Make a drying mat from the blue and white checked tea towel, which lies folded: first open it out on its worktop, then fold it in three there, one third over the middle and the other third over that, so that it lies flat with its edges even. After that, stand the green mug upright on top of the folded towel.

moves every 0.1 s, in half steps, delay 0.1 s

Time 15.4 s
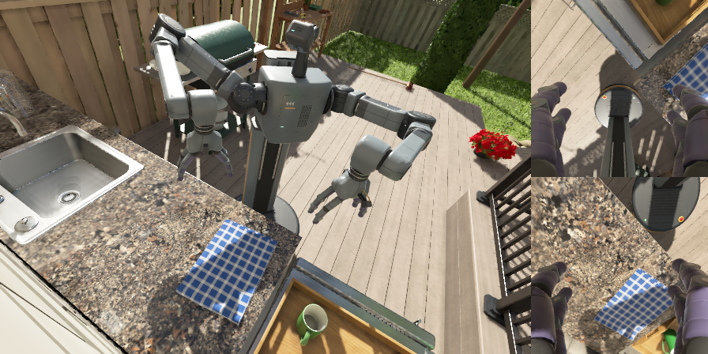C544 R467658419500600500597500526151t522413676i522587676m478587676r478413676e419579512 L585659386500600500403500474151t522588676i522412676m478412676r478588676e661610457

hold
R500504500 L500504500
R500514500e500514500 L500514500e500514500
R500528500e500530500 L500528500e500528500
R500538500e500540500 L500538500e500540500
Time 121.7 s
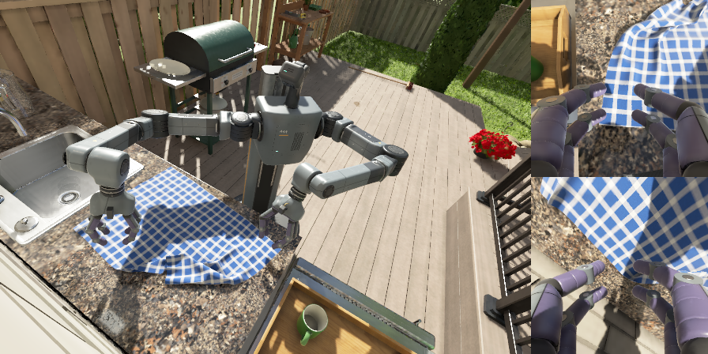C544 R406684362488597479596517523040t522470676i522530676m478529676r478471676e408653476 L533694376464582456422500562040t522530676i522471676m478470676r478529676e652647451

R540508495514448515500t500506498i500490497m500489497r500511497 L501510502
R548510493516442519500t500503500i500497500m500497500r500503500 L502512499
R548512493516442519500t500505499i500493498m500492498r500508498 L502512499
R546510494517440516500t500512497i500482495m500482494r500518494 L500512500
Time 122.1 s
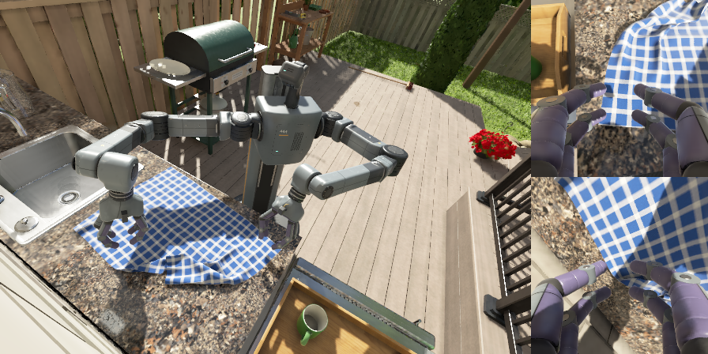C544 R415686361484597484579523558031t522474675i522524675m478523675r478477675e409654471 L533697376464582456422500562040t522530676i522471676m478470676r478529676e652648450

R545508495517440516500t500501500i500498500m500499500r500501500 L500510500
R547510496516442519500t500496502i500507503m500509503r500491503 L500510500
R548512493516442519500 L501512502
R548512493517442516500 L503512501
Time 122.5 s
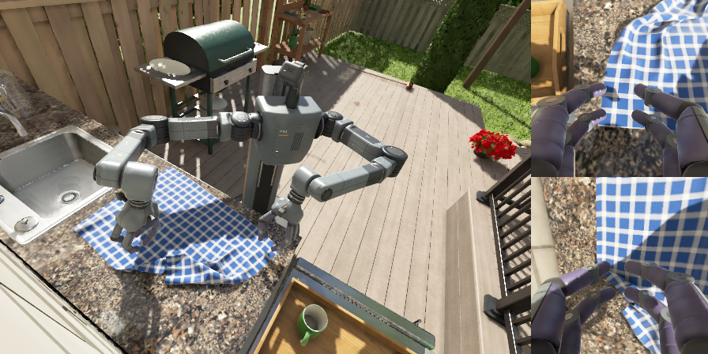C544 R423688360478597487546522586023t522477675i522519674m478519674r478481674e410655466 L533699376464582456422500562040t522530676i522471676m478470676r478529676e652649450

R546510494517442516500 L502512499
R546510497516442519500i500501500 L500512500
R547510496515440517500 L501512502
R549510495515440517500 L501512502
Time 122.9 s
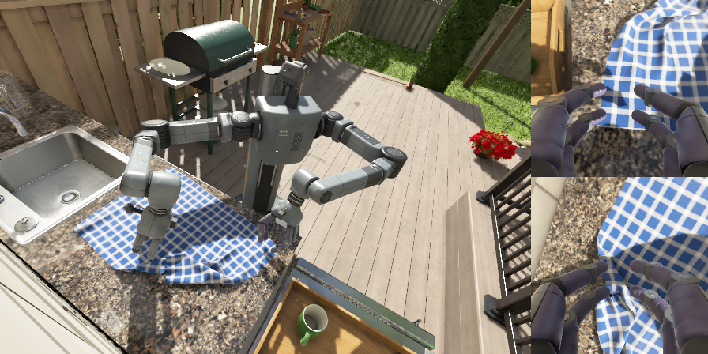C544 R433690359471595489501512599031t522475676i522525676m478525676r478475676e412656461 L533702376464582456422500562040t522530676i522471676m478470676r478529676e653650450

R545510495515446517500e508498480 L500510500e498502501
R526506498510468511500 L500506500
hold
hold
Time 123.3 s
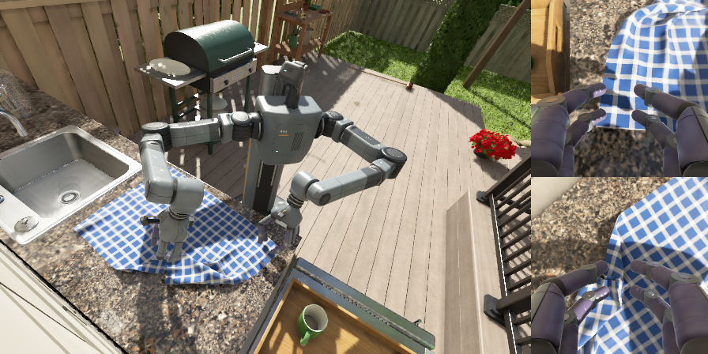C544 R442692358465593486463500593031t522475676i522525676m478525676r478475676e414656457 L533704376464582456422500562040t522530676i522471676m478470676r478529676e653650450

R498500501
hold
hold
hold
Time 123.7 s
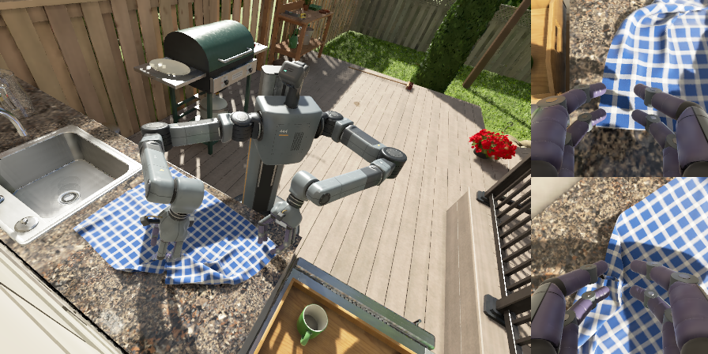C544 R442692358465593486464500593031t522475676i522525676m478525676r478475676e414656457 L533704376464582456422500562040t522530676i522471676m478470676r478529676e653650450

L499498503
hold
hold
hold
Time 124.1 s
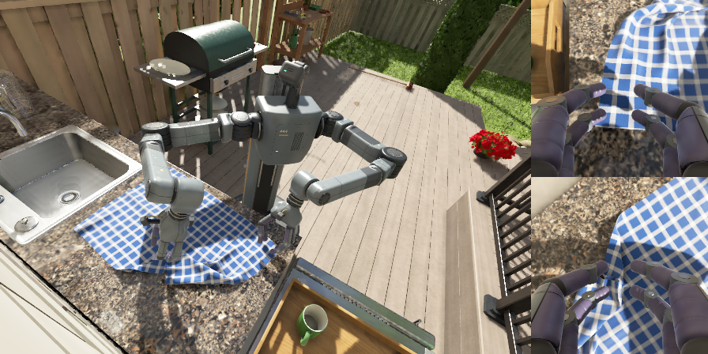C544 R442692358465593486464500593031t522475676i522525676m478525676r478475676e414656457 L533704377464582456422500562040t522530676i522471676m478470676r478529676e653650450

R503524501500498500500 L500504500
R504546503 L498508501
R503548501 L497510504
R503540501 L497508504
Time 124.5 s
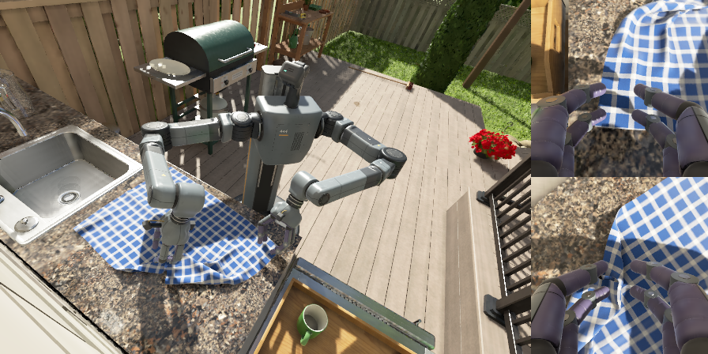C544 R442700358465593486463500593031t522475676i522525676m478525676r478475676e414657458 L533705377464582456422500562040t522530676i522471676m478470676r478529676e653651450

R501532502 L497508504
R501524502 L497506504
L498504501
R500502500
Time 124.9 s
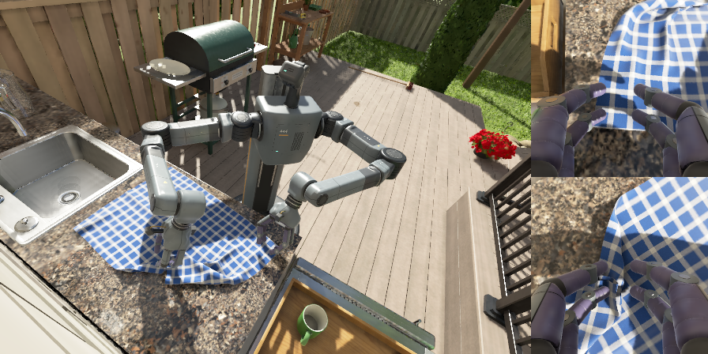C544 R442705358465593486463500593031t522475676i522525676m478525676r478475676e413657459 L532706377464582456422500562040t522530676i522471676m478470676r478529676e652651450

Rt500504500i500496500m500496500r500504500
Rt500505500i500495500m500495500r500505500 Lm500500501
Rt500505500i500495500m500495500r500505500
Rt500505500i500495500m500495500r500505500 Lr500501501
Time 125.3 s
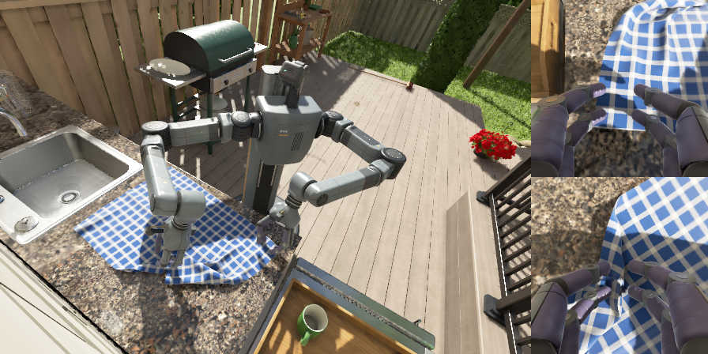C544 R442705358465593486463500593022t522479676i522521676m478521676r478479676e413657459 L532706377464582456422500562040t522530676i522471676m478470676r478529676e652651450

Rt500505500i500495500m500495500r500505500
Rt500505500i500495500m500495500r500505500
Rt500505500i500495500m500495500r500505500
Rt500505500i500495500m500495500r500505500
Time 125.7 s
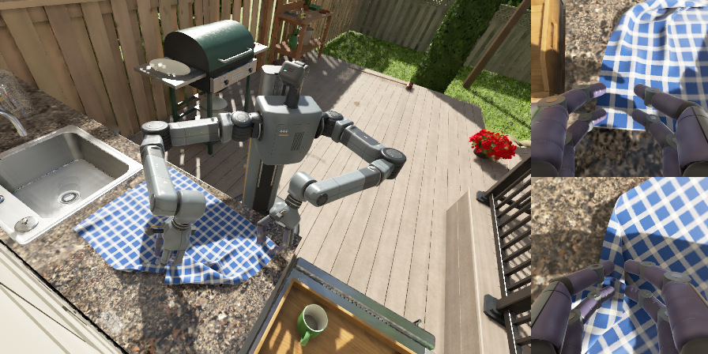C544 R442705358465593486463500593011t522485676i522516676m478516676r478484676e413657459 L532706377464582456422500562040t522530676i522471676m478470676r478529676e652651450

Rt500505500i500495500m500495500r500506500
Rt500505500i500495500m500495500r500506500 Lr500501500
Rt500505500i500495500m500494500r500506500
Rt500505500i500495500m500494500r500506500
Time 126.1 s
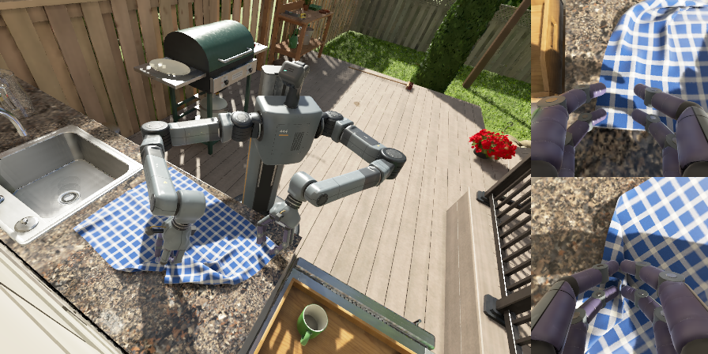C544 R442705358465593486463500593000t522492676i522510676m478510676r478490677e413657459 L532706377464582456422500562040t522530676i522471676m478470676r478529676e652651450

Rt500505500i500494500m500493499r500507499
Rt500505499i500493499m500492498r500509498
Rt500504498i500493497m500492496r500509496
Rt500512494i500482491m500480491r500520491
Rt500520489i500471483m500469483r500532482
Rt500526485i500463477m500460476r500539476
hold
Rt500525486r500539476
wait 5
Lm500500499r500501499
hold
hold
Lr500500501
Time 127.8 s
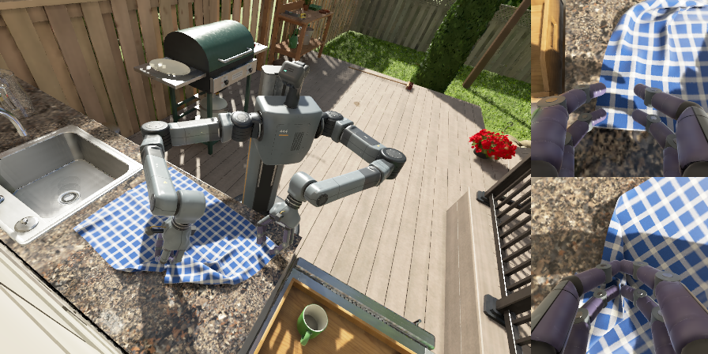C544 R442705358465593486463500593000t522495676i522508677m478510678r478491678e413657459 L532706377464582456422500562040t522530676i522471676m478470675r478530675e652651450

Lm500500501
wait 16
Lm500501501r500501501
hold
hold
Lr500501500
hold
hold
L498504501m500499500
hold
hold
Lr500501500
hold
hold
hold
hold
hold
Lm500501500
R501496497 Lr500501500
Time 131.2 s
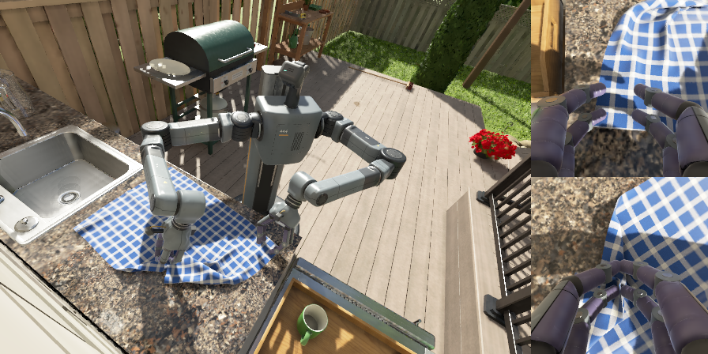C544 R442705358465593486463500593000t522495676i522508677m478510678r478491678e413657459 L532706377465582456422500562040t522530676i522471676m478470676r478530676e652651450

R504476494497496499500 L505504504500498500500
R506454490494492496500 L506504508
R510444488491486496500 L509504513500496500500
R515446481490482494500 L513504516
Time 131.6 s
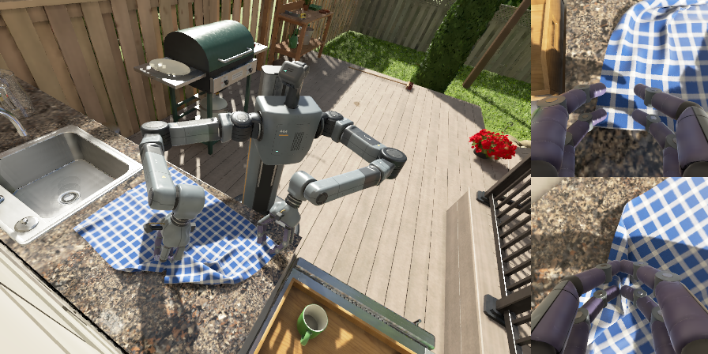C544 R443698356468593482459504591000t522495676i522508677m478509677r478491678e413657459 L533706378465582455421500562040t522530676i522471676m478471676r478530676e653651450

R520452469487478493500 L516504519500496500500
R525454458486474491500 L518504518500494500500
R528456454486472489500 L518504522502494499500m500499500
R527458457484472490500 L518504522502494499500
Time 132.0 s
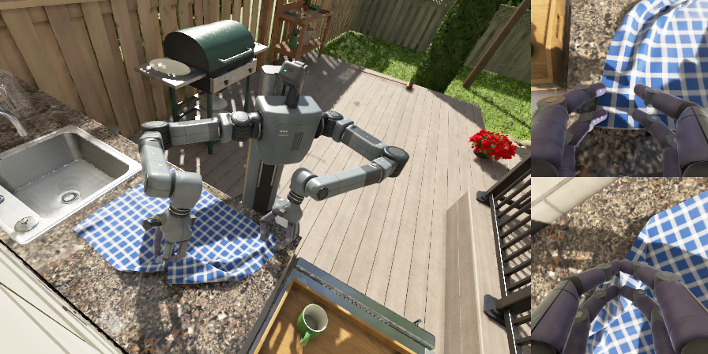C544 R449688349478592468444515581000t522495676i522508677m478509677r478491678e413656459 L536706382467582453419500559040t522530676i522471676m478471676r478530676e656650452

R528464459486474489500 L518504522500494500500
R529472460487474489500 L518504522500494500500
R530478462487474489500 L518504522502494499500m500499500
R528480463489476488500 L518504522502494499500m500498500
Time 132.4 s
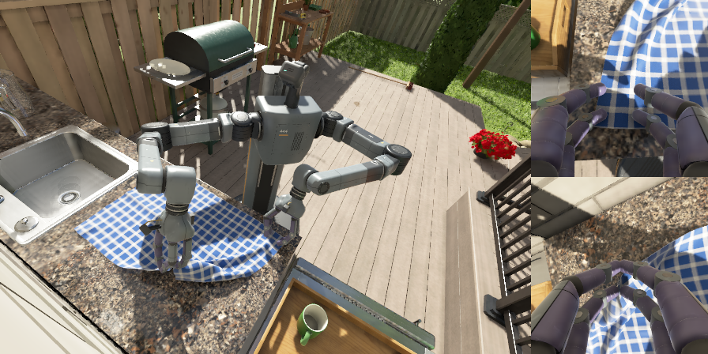C544 R455680339493590456430527566000t522495676i522508677m478509677r478490678e414656457 L539706387468582452416500555040t522530676i522471676m478471676r478530676e660649455

R528480463490476489500 L518504522502492499500
R527482466490478489500 L517504520500492500500
R517490480494488492500m500462477 L511504512r500500501
R506496495496496497500
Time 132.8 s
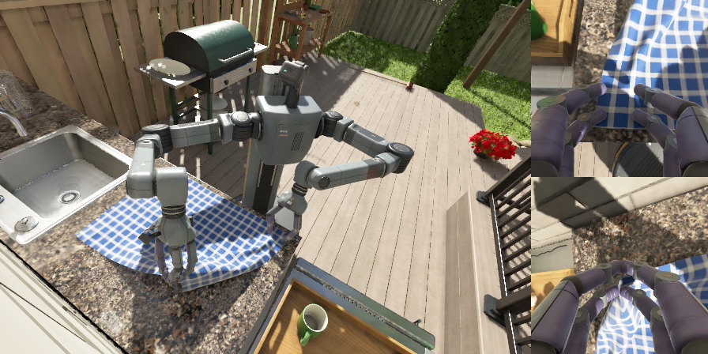C544 R462676331508586450423537552000t522495676i522508677m478508677r478491678e415656454 L543706392470582450414500551040t522530676i522471676m478470675r478530676e663648458

hold
Lr500499500
L503504501501500497500m500500501
R500500500
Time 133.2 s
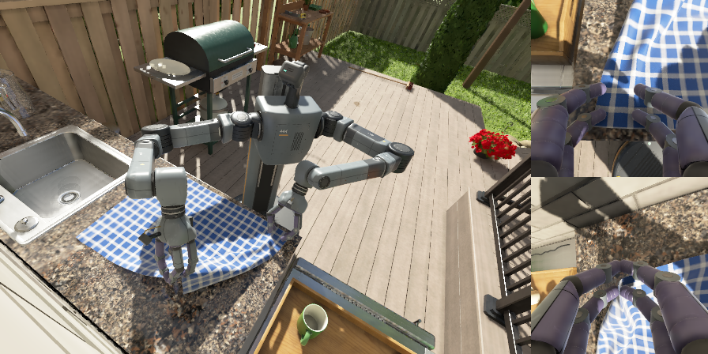C544 R462676331509586449423538551000t522495676i522508677m478508677r478491678e415656455 L543706392471582451414499551040t522530676i522471676m478470676r478530676e663648458

R498500501
hold
R500500500
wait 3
Lm500501500
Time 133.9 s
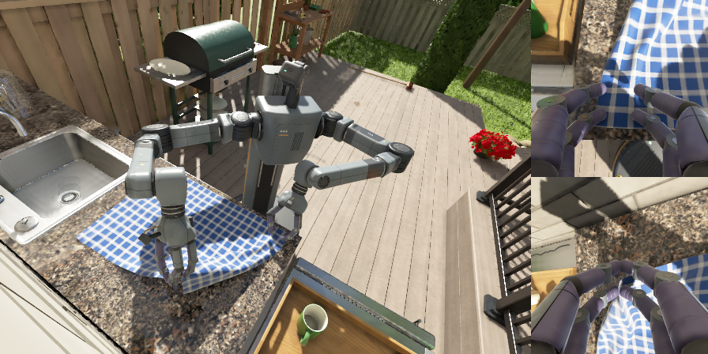C544 R462676331509586449423538551000t522495676i522508677m478508677r478491678e415656455 L543706392471582451414500551040t522530676i522471676m478471676r478529675e663648458

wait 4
Lr500500499
hold
hold
hold
Lr500500501
hold
hold
Lm500500499
hold
hold
Lm500499500
hold
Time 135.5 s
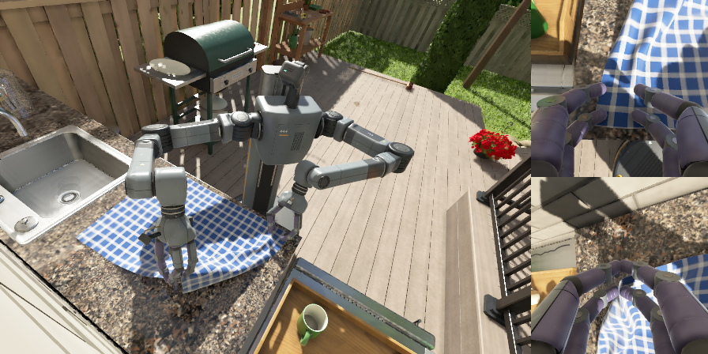C544 R462676331509586449423538551000t522495676i522508677m478508677r478491678e415656455 L543706392471582451414500550040t522530676i522471676m478471676r478529676e663648458

Lm500500501r500502501
hold
Lr500502500
hold
hold
Lm500499500
hold
hold
Lr500502501
hold
Lm500499501
hold
hold
hold
hold
Lm500498500
Lr500502501
hold
hold
Lm500498501
hold
hold
hold
hold
hold
hold
hold
Lr500503501
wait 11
Lr500504501
hold
hold
hold
hold
hold
Lm500498500
hold
hold
hold
hold
hold
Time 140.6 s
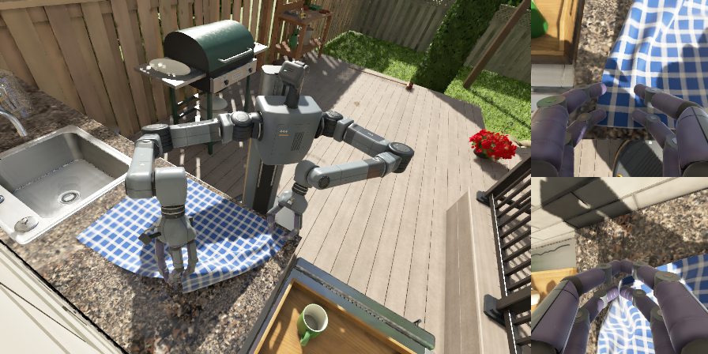C544 R462676331509586449423538551000t522495676i522508677m478508677r478491678e415656455 L543706392471582451414500551040t522530676i522471676m478470676r478530676e663648458

hold
Lm500500501
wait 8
Lm500499500
hold
hold
hold
Lm500500499
hold
Lr500503501
Lm500500501
Lm500500501
hold
hold
hold
hold
hold
hold
Lr500502500
hold
R501496502
R501486511499506498500
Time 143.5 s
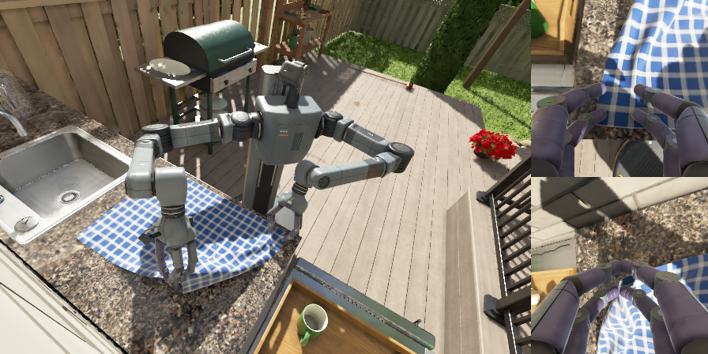C544 R462676331509586449423538551000t522495676i522508677m478508677r478491678e415656455 L543706392471582451414500550040t522530676i522471676m478470676r478530676e663648458

R499476521498512496500 Lr500502501
R501472524498514496500
R500472522498514496500
R499474521498514496500 Lr500502501
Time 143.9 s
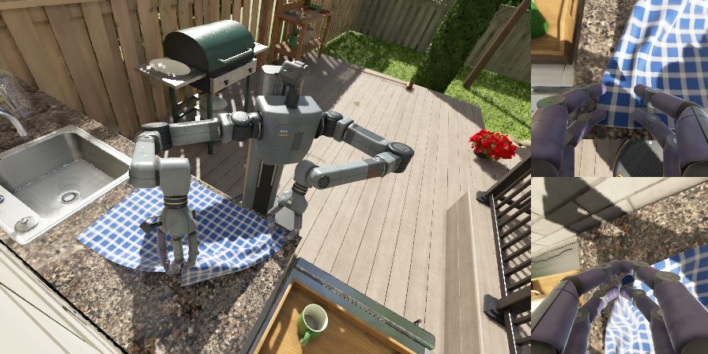C544 R462671335506585447429541557000t522495676i522508677m478508677r478491678e414656457 L543706392472582451414500551040t522530676i522471676m478470676r478530676e663648458

R500478518498512496500
R501486511
R499496503500502500500
hold
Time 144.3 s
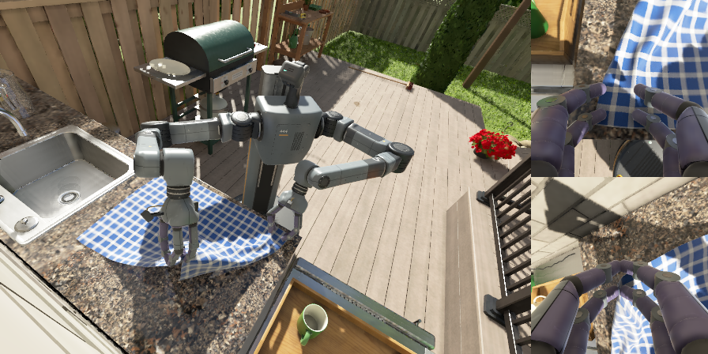C544 R462667338504584446433543561000t522495676i522508677m478508677r478491678e413655459 L543706392471582451414500551040t522530676i522471676m478470676r478530676e663648458

Lm500501500
hold
Lr500501501
hold
hold
hold
hold
hold
Lr500502500
hold
hold
hold
hold
Lm500499500
hold
hold
hold
hold
hold
Lr500501501
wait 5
Lr500502501
hold
hold
hold
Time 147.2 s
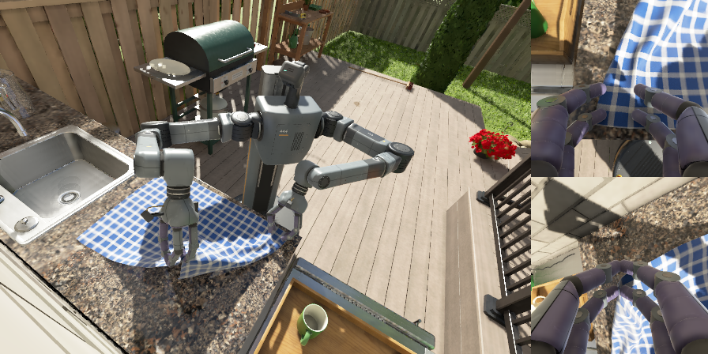C544 R462667338504584446433542561000t522495676i522508677m478508677r478491678e413655459 L543706392471582451414500551040t522530676i522471676m478471676r478530676e663648458

hold
hold
hold
Lm500499501
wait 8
Lm500499500
Lr500502500
hold
hold
hold
hold
hold
hold
hold
Lr500502501
hold
Lm500498501
hold
hold
Lr500502501
hold
hold
Lm500498500
hold
hold
hold
R498494501499508498500 L503504501500516500500
R494488501496516497500 L505504504500532500500
R494486501496518497500 L508504507500536500500
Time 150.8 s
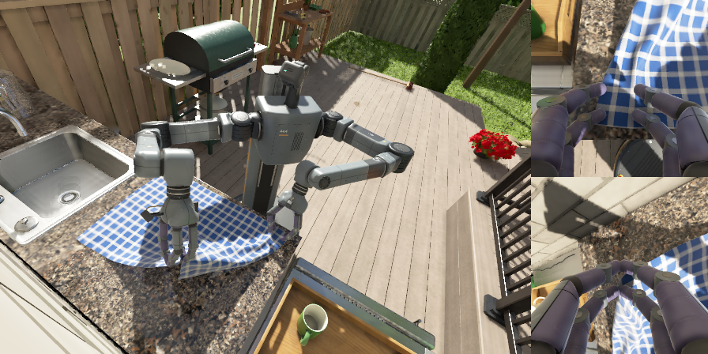C544 R461666338503584446435543563000t522495676i522508677m478508677r478491678e413655459 L543706392469582452416500555040t522530676i522471676m478469676r478530676e664649459

R496488500496518497500 L508504507500536500500m500501500
R496490500496518497500 L505504506500536500500r500501500
R493490499497516499500 L505504504500534500500
R494492501500510500500 L505504504500522500500
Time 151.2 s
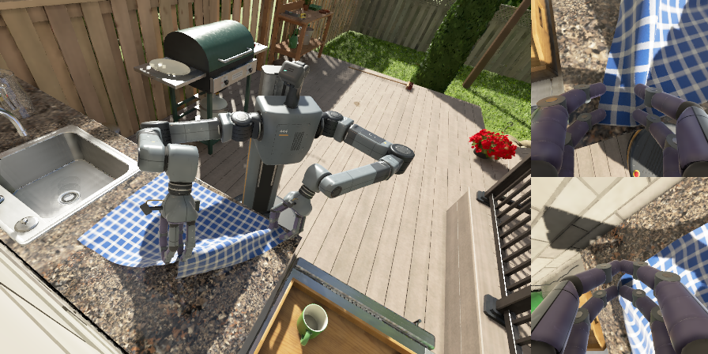C544 R460664338498582443445547570000t522495676i522508677m478507676r478490678e413655459 L543706394457582463434500575040t522530676i522471676m478470676r478530676e668654462

R500496500500504500500r500540475
L500502500500502500500
hold
hold
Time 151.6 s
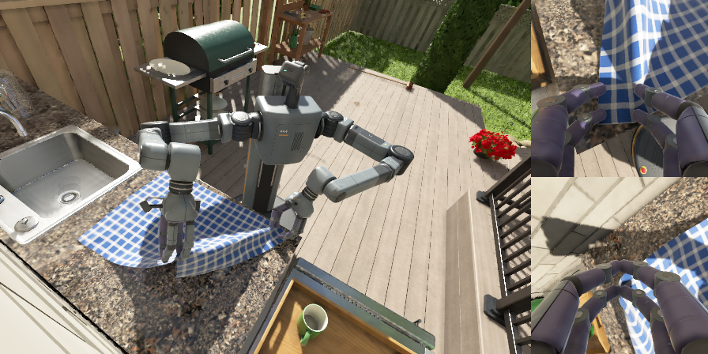C544 R459663338495582443449547572000t522495676i522508677m478507676r478490678e414655458 L544706395454582467442500581040t522530676i522471676m478470676r478530676e669656463

Lm500501500r500500501
Lr500499500
hold
hold
L502502499
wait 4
Lm500500501
hold
hold
Lm500499500
hold
hold
Lm500498500
hold
hold
hold
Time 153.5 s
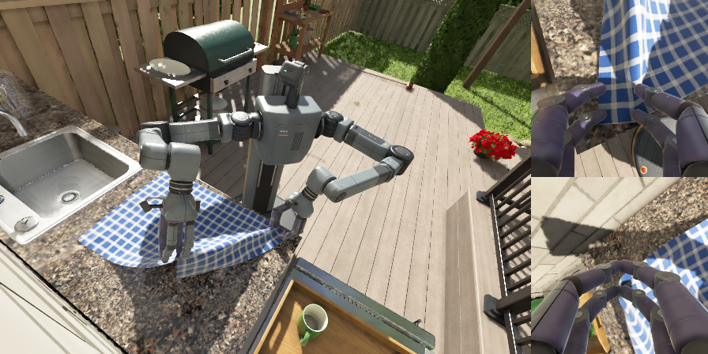C544 R459663338495582443449547572000t522495676i522508677m478507676r478490678e414655458 L544706395454582467442500581040t522530676i522471676m478471676r478529676e669656463

hold
hold
hold
hold
hold
Lr500501500
Lm500498501
hold
hold
hold
hold
hold
hold
Lr500499500
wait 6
R498502501
R486520507 Lm500497501
R471538513
R463546519
R460548523 Lr500501500
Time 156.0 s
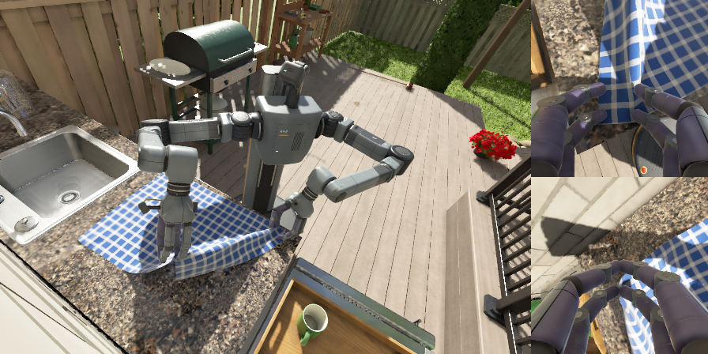C544 R456667340495582443449547572000t522495676i522508677m478507676r478490678e412654463 L544706395454582467442500581040t522530676i522471676m478471676r478529676e669656463

R461552525e480498557
R461552525e485500557 Le503494501
R465550525
R469550523
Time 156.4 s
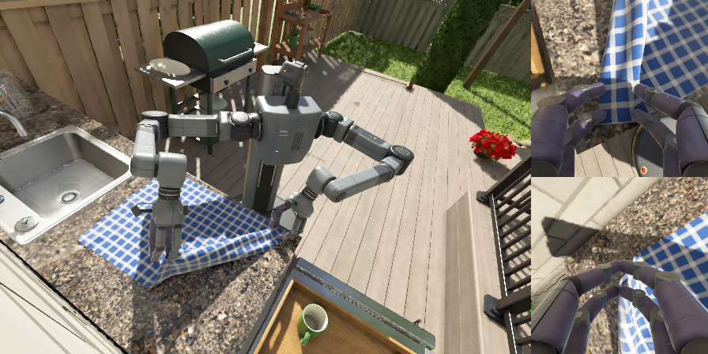C544 R447678345495582443449547572000t522495676i522508677m478507676r478490678e408654475 L544706395454582467442500581040t522530676i522471676m478471676r478530676e669655463

R474550520
R480550517
R482546514
R488540511
